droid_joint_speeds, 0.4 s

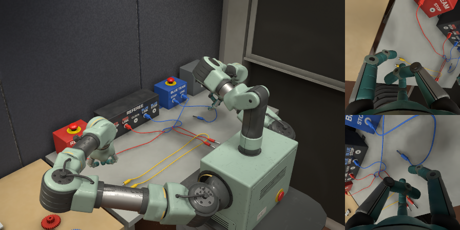R joints 114 0 113 100 74 89 -139, 530 -470 110, 51 9 -86, -84 -17 -52, 34, tips 0 28 103, 20 12 147, -20 11 147. L joints 117 53 -107 120 107 -73 -120, 515 203 165, 44 -25 -86, 75 -43 50, 33, tips 0 -29 102, 20 -11 147, -19 -11 147. Torso joints 276. Base. Camera -407 818 1027, 58 -62 -53, -73 -68 1

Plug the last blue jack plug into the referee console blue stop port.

[0.02, -0.06, -0.01, 0.05, 0.01, -0.01, 0.00, 0.76, 0.000, 0.000, 0.000, 0.000, 0.000, 0.000, 0.000, 0.000, 0.000, -0.01, 0.05, 0.01, 0.00, 0.00, 0.01, -0.06, 0.77, 0.000, 0.000, 0.000, 0.000, 0.000, 0.000, 0.000, 0.000, 0.000, 0.000, -0.001, -0.003, -0.001]
